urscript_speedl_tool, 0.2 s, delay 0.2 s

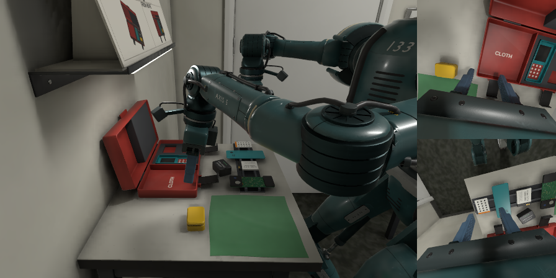R 120 269 733, 0 100 0, -2 0 -100, 55. L -46 314 514, -18 98 0, 2 0 100, 54. Base. Camera 378, 0 42 91, 100 1 0

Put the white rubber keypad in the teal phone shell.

speedl(in_tool([0.012, -0.024, 0.073, 0.00, 0.00, 0.00]), a=5) # right
rq_move(129) # right
speedl(in_tool([-0.039, -0.148, -0.017, 0.01, 0.22, 0.01]), a=5) # left
rq_move(129) # left
set_base([0.000, 0.000, 0.00])
